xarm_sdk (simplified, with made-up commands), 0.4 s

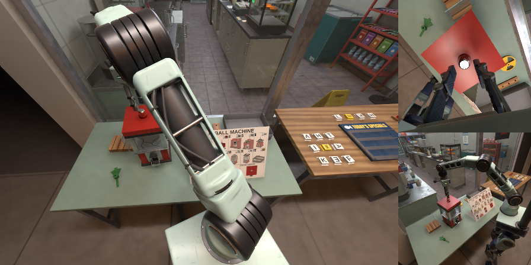R 606 137 393, 0 0 -100, 82 -57 0, 44. Base. Camera -8 104 823, 60 -26 -75, -40 -92 0
arm.set_servo_cartesian([606.4, 136.8, 393.3, -179.8, 0.0, 55.5])
arm.set_gripper_position(270)
base.move(0.0, 0.0, 0.0)

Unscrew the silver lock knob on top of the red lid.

arm.set_servo_cartesian([603.0, 135.4, 357.0, -179.9, 0.0, 55.7])
base.move(0.1, -0.1, 0.0)
